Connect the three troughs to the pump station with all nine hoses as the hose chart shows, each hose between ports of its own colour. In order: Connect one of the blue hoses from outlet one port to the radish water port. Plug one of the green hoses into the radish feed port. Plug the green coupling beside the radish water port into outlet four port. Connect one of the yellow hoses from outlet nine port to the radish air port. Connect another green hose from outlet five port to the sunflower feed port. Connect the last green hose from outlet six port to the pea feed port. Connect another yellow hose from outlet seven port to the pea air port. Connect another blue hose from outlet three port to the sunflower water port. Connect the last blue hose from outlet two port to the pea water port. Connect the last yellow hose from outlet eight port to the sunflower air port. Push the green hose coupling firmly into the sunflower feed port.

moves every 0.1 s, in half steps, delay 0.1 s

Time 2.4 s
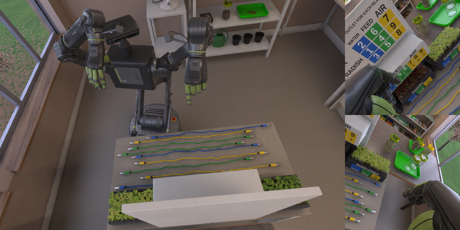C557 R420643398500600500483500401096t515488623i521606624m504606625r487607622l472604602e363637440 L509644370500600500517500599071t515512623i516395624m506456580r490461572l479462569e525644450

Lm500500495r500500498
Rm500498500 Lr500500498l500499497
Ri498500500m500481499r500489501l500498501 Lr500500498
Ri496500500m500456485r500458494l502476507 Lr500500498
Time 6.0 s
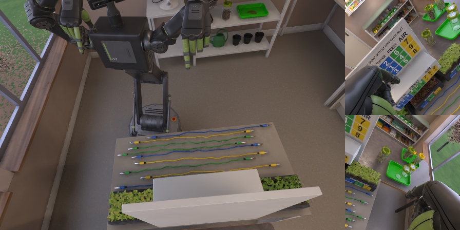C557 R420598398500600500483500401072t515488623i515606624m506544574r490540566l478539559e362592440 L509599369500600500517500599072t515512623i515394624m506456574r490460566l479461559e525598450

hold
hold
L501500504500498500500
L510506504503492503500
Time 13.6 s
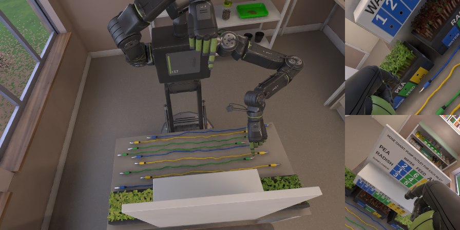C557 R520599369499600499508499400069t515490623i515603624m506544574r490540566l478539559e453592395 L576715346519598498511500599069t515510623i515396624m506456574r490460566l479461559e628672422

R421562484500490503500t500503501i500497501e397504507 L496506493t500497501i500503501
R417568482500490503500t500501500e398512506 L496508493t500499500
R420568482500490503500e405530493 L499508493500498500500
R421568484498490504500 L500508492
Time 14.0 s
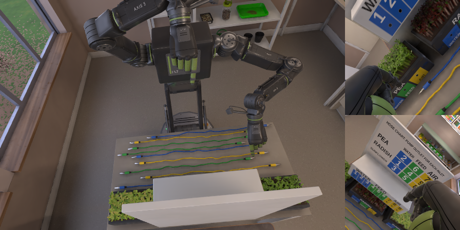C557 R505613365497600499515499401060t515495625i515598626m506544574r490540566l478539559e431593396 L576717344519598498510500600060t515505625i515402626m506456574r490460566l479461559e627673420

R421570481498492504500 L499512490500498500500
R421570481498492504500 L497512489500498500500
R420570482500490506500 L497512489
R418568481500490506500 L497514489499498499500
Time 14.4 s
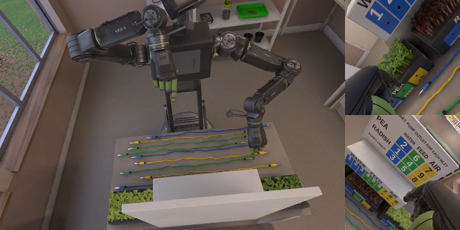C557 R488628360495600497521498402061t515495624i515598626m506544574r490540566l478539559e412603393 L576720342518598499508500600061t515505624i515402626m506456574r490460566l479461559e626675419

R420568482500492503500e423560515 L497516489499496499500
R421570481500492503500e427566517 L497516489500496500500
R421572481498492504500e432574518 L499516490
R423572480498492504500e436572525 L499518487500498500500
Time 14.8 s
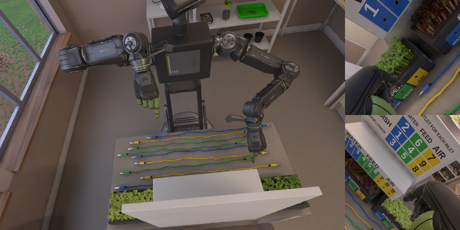C557 R471644356492600497528499404061t515495624i515598626m506544574r490540566l478539559e395617395 L576723339519598499506500600061t515505624i515402626m506456574r490460566l479461559e624677417

R423570480498494504500 L499518487
R423572480498494504500 L499516487500496500500
R424574481500494503500 L499516490
R426572480500494503500 L500518489
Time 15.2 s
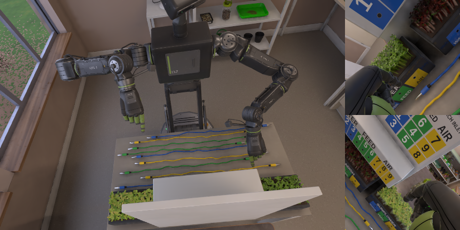C557 R454660350489599495533499406061t515495624i515598626m506544574r490540566l478539559e382633403 L576728336519598500504499600061t515505624i515402626m506456574r490460566l479461559e622679415

R424572478498494504500 L500518489499498499500
R426574477498494504500 L499520490
R428574477498496504500 L500520492499498501500
R428574477497496503500 L502518490
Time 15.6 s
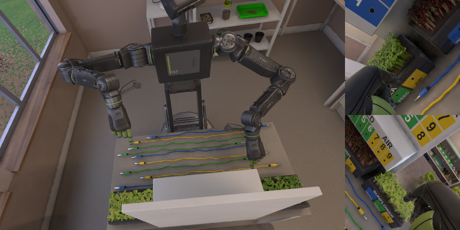C557 R438677345487599495538500407061t515495624i515598626m506544574r490540566l478539559e373645413 L576732333519598500503500600061t515505624i515402626m506456574r490460566l479461559e621681413

R430576476497498503500 L500518492500498500500
R431576474498500504500 L500518494
R436578473498500504500 L500518494500498500500
R439580470497502503500 L500516494
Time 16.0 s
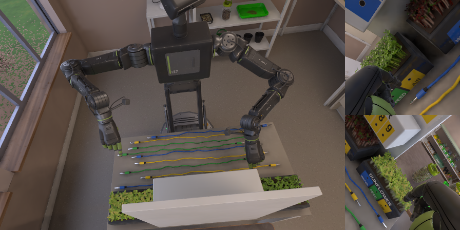C557 R422693339485599493539500408061t515495624i515598626m506544574r490540566l478539559e370652422 L576737331519598500501499600061t515505624i515402626m506456574r490460566l479461559e619683412

R444582467497506503500 L502514496
R457584461499514501500e508506473 L503514497
R476584454499522501500e513504449 L501514499500498500500
R493586449499530501500e523510434 L501512499
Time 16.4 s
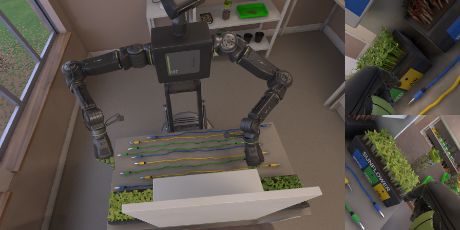C557 R410712331483598494535500406061t515495624i515598626m506544574r490540566l478539559e370654421 L576740330519598500501499600061t515505624i515402626m506456574r490460566l479461559e618685412

R504590449499532501500e532518423 L501512499
R510590455497530500500 L500508500
R509586463497526500500 L501508501
R506574478497516500500 L500508503
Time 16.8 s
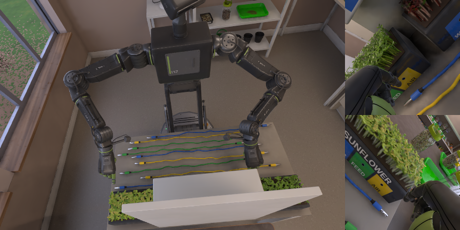C557 R409732320482598498514500401061t515495624i515598626m506544574r490540566l478539559e376658407 L576743329519598501500499600061t515505624i515402626m506456574r490460566l479461559e617686411

R504554490497508500500 L500504503
R504526499 L500500503
R504506502
hold
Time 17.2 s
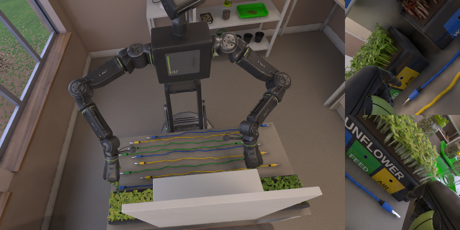C557 R410745317482598498506499400061t515495624i515598626m506544574r490540566l478539559e380663400 L576745329519598501500499600061t515505624i515402626m506456574r490460566l479461559e617687411

hold
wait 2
R501494501 L503498500
hold
L503498503
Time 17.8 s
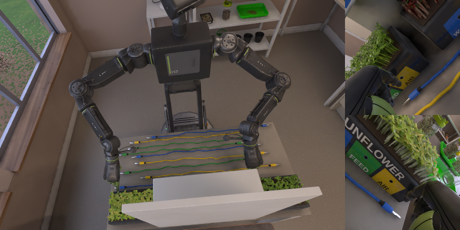C557 R410745317482598498506499400061t515495624i515598626m506544574r490540566l478539559e380663400 L576745329519598501500499600061t515505624i515402626m506456574r490460566l479461559e617687411

hold
hold
hold
Re501508499
Re498522507
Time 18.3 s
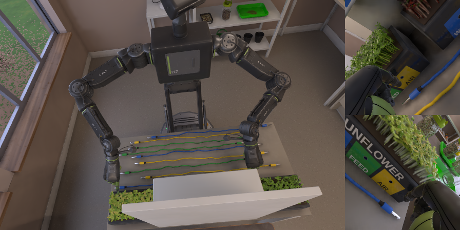C557 R410744317482598498506499400061t515495624i515598626m506544574r490540566l478539559e380663400 L576745329519598501500499600061t515505624i515402626m506456574r490460566l479461559e617687411

Re498528510
Re498530513
R500498503e500532511
Re501532510
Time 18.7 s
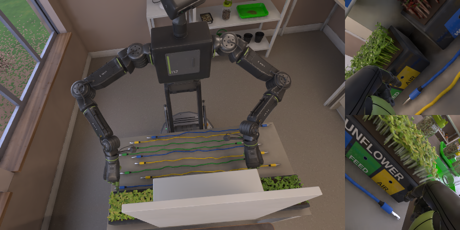C557 R410744317482598498506499400061t515495624i515598626m506544574r490540566l478539559e379668403 L576745329519598501500499600061t515505624i515402626m506456574r490460566l479461559e617687411

Re503530509
Re503532511
Re504534510
Re507534507
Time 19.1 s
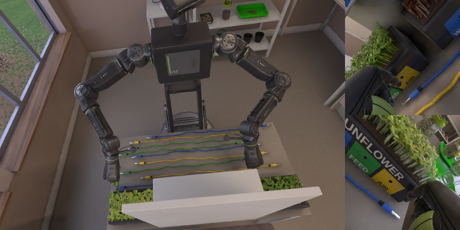C557 R410744317482598498506499400061t515495624i515598626m506544574r490540566l478539559e379675406 L576745329519598501500499600061t515505624i515402626m506456574r490460566l479461559e617687411

Re508534509
Re510538510
Re510534507
hold
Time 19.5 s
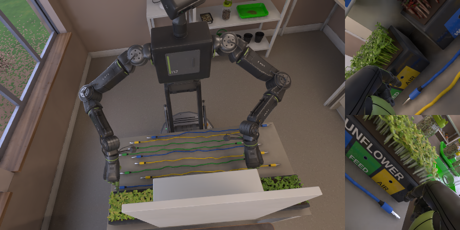C557 R410744317482598498506499400061t515495624i515598626m506544574r490540566l478539559e380682408 L576745329519598501500499600061t515505624i515402626m506456574r490460566l479461559e617687411

hold
hold
L500502508511496506500
L500506517521492513500
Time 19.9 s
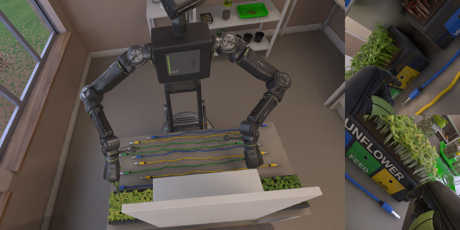C557 R410744317482598498506499400061t515495624i515598626m506544574r490540566l478539559e381684409 L576745329518598502500498600061t515505624i515402626m506456574r490460566l479461559e617687411

L498516518521492513500
L498528516518494510500
L500532508
L501528504
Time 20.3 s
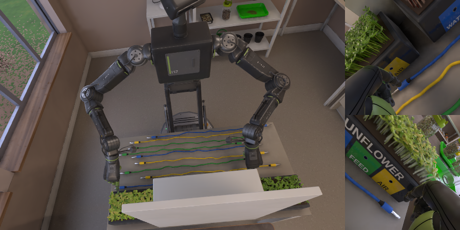C557 R410744317482598498506499400061t515495624i515598626m506544574r490540566l478539559e381684409 L575750333509598517495483598061t515505624i515402626m506456574r490460566l479461559e616687410

L500516508500500500500e499500499
L500510514503500500500
L502508517
L502510520i501505501
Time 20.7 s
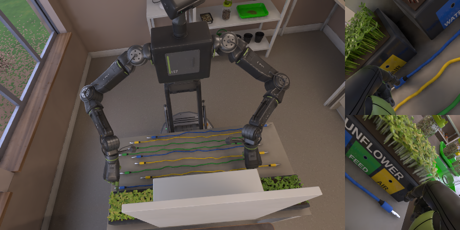C557 R410744317482598498506499400061t515495624i515598626m506544574r490540566l478539559e381684409 L575752333509598516495484599063t515505624i514398624m506456574r490460566l479461559e616688410

L502510523i502507502
L501508521i502508502
L501498513i502508502
R501498501 L501480499i500501500
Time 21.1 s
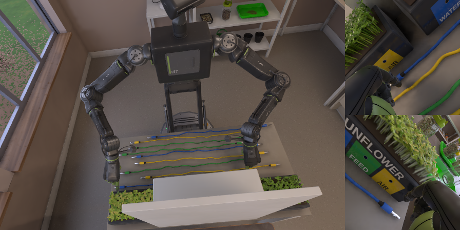C557 R410744317482598498506499400061t515495624i515598626m506544574r490540566l478539559e381684409 L575753337509598517495483599060t515505624i516404626m506456574r490460566l479461559e617688412

L503470497i499498499
L501472501i499497499
L500480503
hold
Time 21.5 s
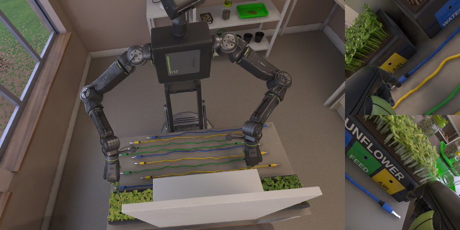C557 R410744317482598498506499400061t515495624i515598626m506544574r490540566l478539559e381684409 L575748336509598518495483598060t515505624i515403625m506456574r490460566l479461559e618686412

Li500499500
hold
L500498500499500499500t500494500i500507500
L503496494494500497500t500489497i500513494
L503492486489500494500t500488492i500512491
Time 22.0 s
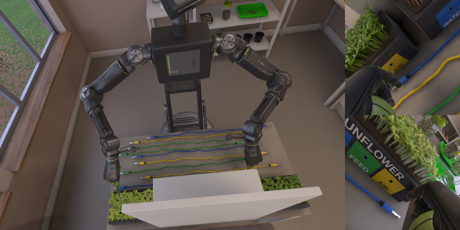C557 R410745317482598498506499400061t515495624i515598626m506544574r490540566l478539559e381684409 L575747336510598517495483598054t515501624i515407625m506456574r490460566l479461559e618686412

L503490480483500491500t500488486i501512483
L503490477482502490500t500490486i501510488
L505492482483502491500t501488490i501510493
L503494486487500493500t501488495i501510498
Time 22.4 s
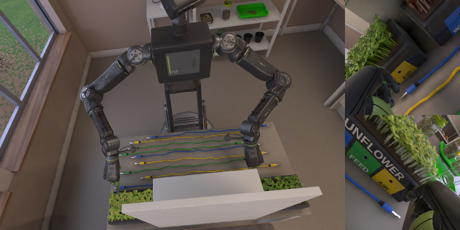C557 R410744317482598498506499400061t515495624i515598626m506544574r490540566l478539559e381684409 L576745331516599505495495600030t516485609i516424608m506456574r490460566l479461559e617686411

L502496493493500496500t501493498i501505500
Lt501498499i501505500
Lt500501500
Lt500501500
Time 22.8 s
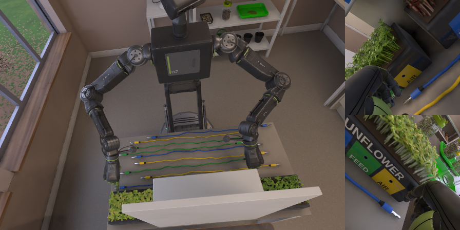C557 R410744317482598498506499400061t515495624i515598626m506544574r490540566l478539559e381684409 L577745329519598501495500600017t517476606i517432608m506457574r490460566l479461559e616687411

Lt500497500
Lt501496500
L500498503501500501500t500503500i499492500
L501502510510500507500t498514507i497481510
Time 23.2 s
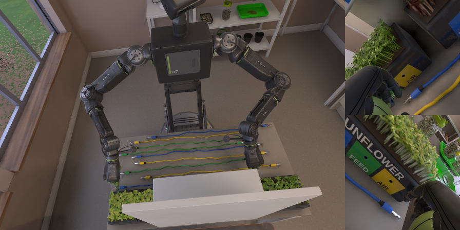C557 R410744317482598498506499400061t515495624i515598626m506544574r490540566l478539559e381684409 L577745329519598501495500600014t517474606i518433608m506457574r490460566l479461559e617687411

L502506517519498512500t498520515i497473518
L501518518522498512500t500524516i499477514
L498528516518500510500
L500532511510500507500t500509503
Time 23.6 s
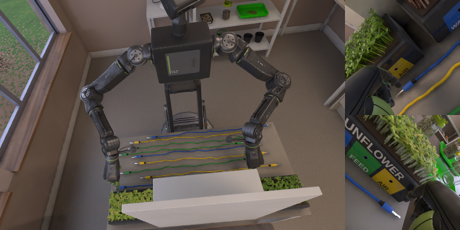C557 R410744317482598498506499400061t515495624i515598626m506544574r490540566l478539559e381684409 L576748332511598514495486599055t516499623i515402625m506457574r490460566l479461559e616687411

L501528504t499503500
L500516506
L501512513503500500500t499501500
L502510517i501505501
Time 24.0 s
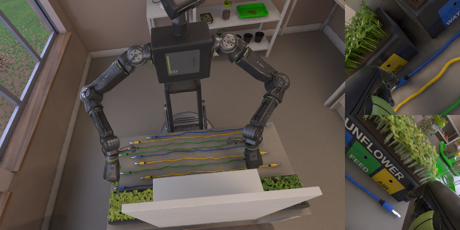C557 R410744317482598498506499400061t515495624i515598626m506544574r490540566l478539559e381684409 L576752333509598516495485599063t515505624i514397624m506457574r490460566l479461559e616688411

L502510520i502507502
L502510523i502509503
L501508521i502510503
L502500514i502511503
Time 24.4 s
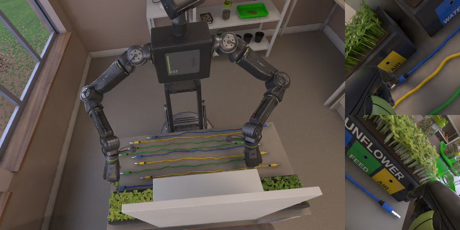C557 R410745317482598498506499400061t515495624i515598626m506544574r490540566l478539559e381684409 L576752336509599515495486599064t515505624i514397624m506457574r490460566l479461559e617688413

L504488504i502509502e500490492
L503472497i500499500e502482487
L500470500i499495499e503486494
L498482504
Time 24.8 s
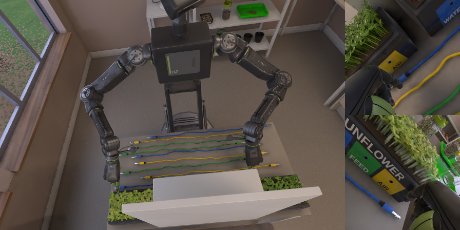C557 R410745317482598498506499400061t515495624i515598626m506544574r490540566l478539559e381684409 L576749336509598517495483598059t515505625i516405627m506457574r490460566l479461559e618686412

L500492503
hold
hold
L502494493494500497500t500495500i500505500
L499490484487500493500t500490498i500511496
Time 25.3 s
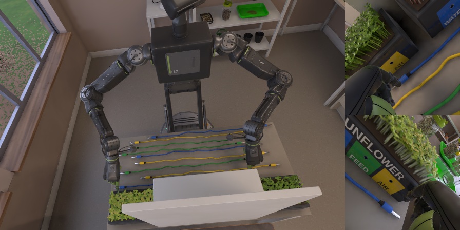C557 R410744317482598498506499400061t515495624i515598626m506544574r490540566l478539559e381684409 L576748336509598518495483598061t515505625i515402626m506457574r490460566l479461559e618685412

L498488480483500491500t500489494i500510494
L499490479482498490500t500489488i501512484
L502490482483498491500t501489484i501511485
L502492484487500493500t501488488i501510490
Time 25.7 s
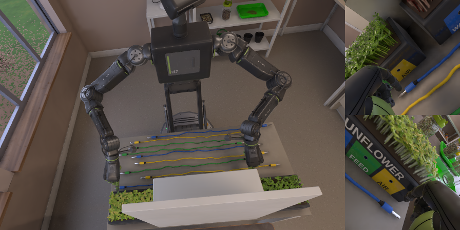C557 R410744317482598498506499400061t515495624i515598626m506544574r490540566l478539559e381684409 L576746332515599507494494600040t515491618i515417618m506457574r490460566l479461559e617686411

Lt501488494i501509497
Lt501490498i501505500
Lt501492499i501505500
Lt500499500i500501500
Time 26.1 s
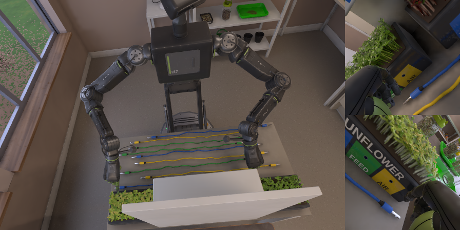C557 R410744317482598498506499400061t515495624i515598626m506544574r490540566l478539559e381684409 L577745329518598501494500600019t517477607i517429608m506457574r490460566l479461559e616687411

Lt500500499i501507498m500500499r500500498l500500499
Lt500501500i500503500m500500501r500500499l500501500
L501498501499500499500t500499500i500501500m500500501l500500501
Lt501491497i501508497m500500498r500500499l500500499
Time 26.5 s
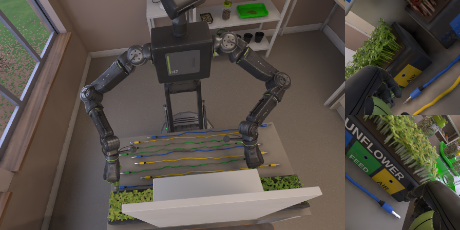C557 R410744317482598498506499400061t515495624i515598626m506544574r490540566l478539559e381684409 L577745329518598501494500600014t517474606i518435607m506457574r490460565l479461559e616687411

R503504497500494500500t500509500i500491498 L499498501t500497499i500503499m500500499r500500501l500499500
R506516486497484500500t500512494i500489495 Lt501494498i501506498m500500498r500499498l500500498
R511526476493474498500t500511492i500490491 Lt500503502i499495502m500500502r500500501l500500501
R512534472493470498500t500511485i500488484
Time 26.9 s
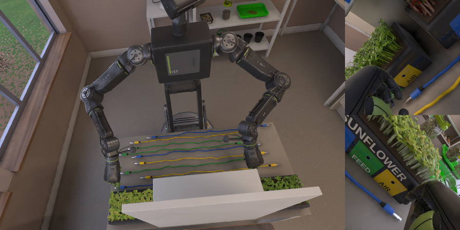C557 R411746315482598496511498401047t515504624i515589624m506544574r490540566l478539559e382685408 L576745329519598501494500600006t517469605i518439606m506457573r490460565l478461559e616687411

R508536473493472498500t501511487i501492487
R508538470496482498500t501512491i501497492
R508536473500490500500t501510496i501498498
R508532476
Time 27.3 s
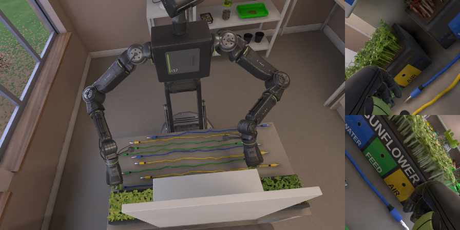C557 R412753313485598485530490405021t516518608i517566607m506543574r490540566l478539559e383687408 L576744330519598500494501600011t517472606i517434608m506457575r490460566l478461560e616687411

R506522483t500502500
R504510493t500502500
R503504500t501503500
R501504504i499509503
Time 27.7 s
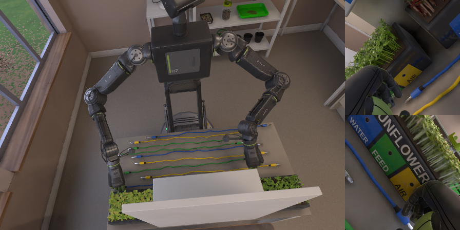C557 R412757311485598483533489406011t517525607i519559605m506543574r490540566l478539559e384689408 L576745329519598501494501600011t517472606i517434608m506457575r490460566l478461560e616687411

R503504509t500502500i498509504
R504504510i498510504
R503510511i498509504
R503518511i498508503
